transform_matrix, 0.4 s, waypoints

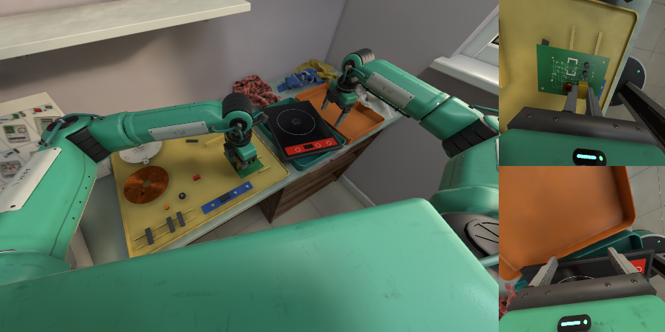R 619 -470 885, 0 1 -100, -100 -7 0, 100. L 442 -52 894, 0 0 -100, -93 -36 0, 17. Base. Camera 125 -17 1359, 54 -11 -83, -20 -98 0
right matrix: 0.070 -0.998 0.001 0.619 -0.998 -0.070 0.005 -0.470 -0.005 -0.001 -1.000 0.885; gripper: 0.100
left matrix: 0.358 -0.934 -0.001 0.442 -0.934 -0.358 -0.002 -0.052 0.002 0.001 -1.000 0.894; gripper: 0.017
base: 0.000 0.000 0.000

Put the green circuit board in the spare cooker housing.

right matrix: 0.070 -0.998 0.001 0.619 -0.998 -0.070 0.004 -0.470 -0.004 -0.001 -1.000 0.885
left matrix: 0.385 -0.923 -0.007 0.425 -0.923 -0.385 0.002 0.070 -0.004 0.005 -1.000 0.897; gripper: 0.000
